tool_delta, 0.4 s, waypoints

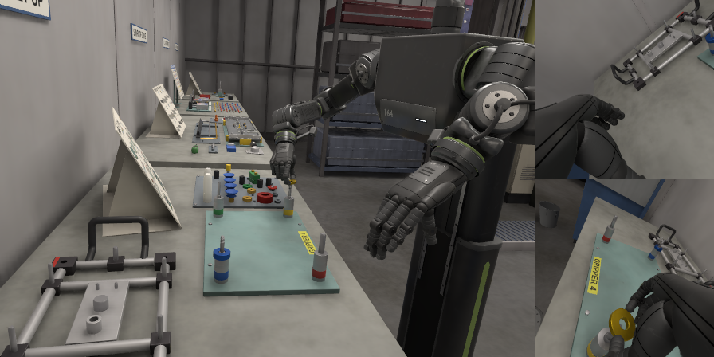R 84 323 1060, 20 98 -8, -30 -1 -96, 19, tips 14 16 91, 14 59 92, 5 37 59, -8 34 53, -18 34 47. L 198 223 491, 0 100 0, 94 0 34, 81, tips 13 10 103, 18 -89 104, 3 -90 105, -11 -90 102, -24 -88 86. Base. Camera 1283, 2 28 96, 100 -6 0

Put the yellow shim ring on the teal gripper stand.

R495499526500500500499t500500500i500498499m500500500r500500501l500500500 L500500500 B500500500
